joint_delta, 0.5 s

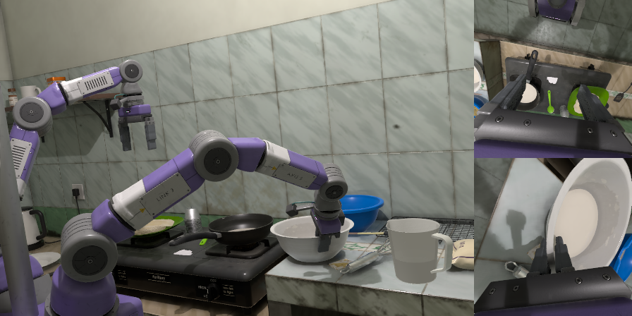R joints 37 40 -5 64 23 60 -4, 529 -483 64, 41 34 -85, 65 55 53, 13. L joints -31 27 3 60 -18 104 31, 428 40 365, 0 0 -100, 0 100 0, 94. Torso joints 205. Camera -571 -963 459, 83 54 -12, 53 -84 -11

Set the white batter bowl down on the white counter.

R509505507498509499490487 L500501500499500501500500
